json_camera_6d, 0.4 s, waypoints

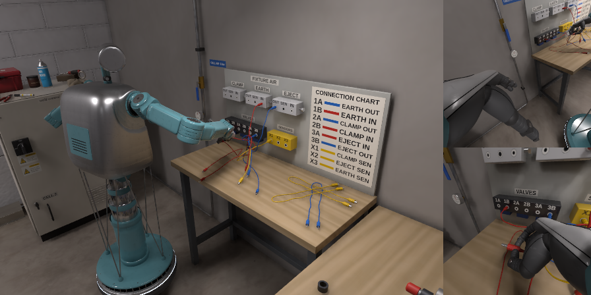R 1 -29 1665, -42 53 74, 73 -29 62, 2, tips 18 34 106, 19 56 109, 6 45 63. L -672 -221 1953, 27 96 3, -86 25 -43, 96, tips 15 12 123, 21 -106 124, 4 -106 125. Base. Camera 790, -6 -91 -41
{"right": {"position": [0.001, -0.029, 1.665], "rotation": [-0.543, -0.796, 0.268, 0.729, -0.289, 0.620], "gripper": 0.002, "thumb": [0.018, 0.034, 0.106], "index": [0.019, 0.056, 0.109], "middle": [0.006, 0.045, 0.063]}, "left": {"position": [-0.672, -0.221, 1.953], "rotation": [0.426, -0.086, -0.900, -0.864, 0.255, -0.434], "gripper": 0.096, "thumb": [0.015, 0.012, 0.123], "index": [0.021, -0.106, 0.124], "middle": [0.004, -0.106, 0.125]}, "base": [0.000, 0.000, 0.000]}

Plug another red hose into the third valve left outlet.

{"right": {"position": [0.024, -0.046, 1.666], "rotation": [-0.348, -0.848, 0.399, 0.903, -0.188, 0.387], "gripper": 0.000, "thumb": [0.018, 0.039, 0.104], "index": [0.020, 0.051, 0.106], "middle": [0.006, 0.045, 0.063]}, "left": {"position": [-0.672, -0.220, 1.953], "rotation": [0.427, -0.087, -0.900, -0.864, 0.255, -0.434], "gripper": 0.096, "thumb": [0.015, 0.012, 0.123], "index": [0.021, -0.106, 0.124], "middle": [0.004, -0.106, 0.125]}, "base": [0.000, 0.000, 0.000]}
